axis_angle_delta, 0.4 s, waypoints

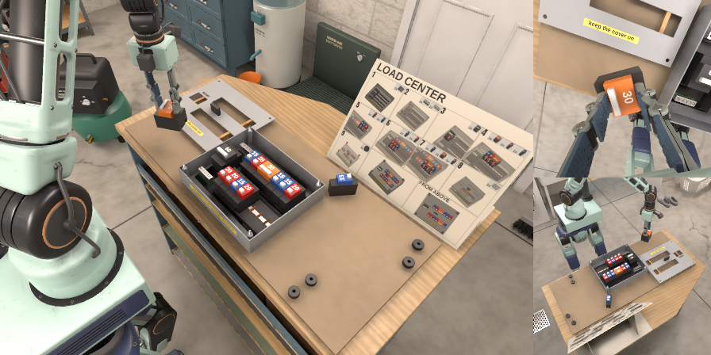R 391 334 180, 0 0 -100, 56 -83 0, 37. Base. Camera 80 -432 774, 43 50 -75, 75 -66 -1

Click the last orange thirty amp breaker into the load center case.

position: 0.6 -14.6 0.1; rotation: -0.01 0.00 1.00 25.0; gripper: 2.5
base: 0.0 0.0 0.0
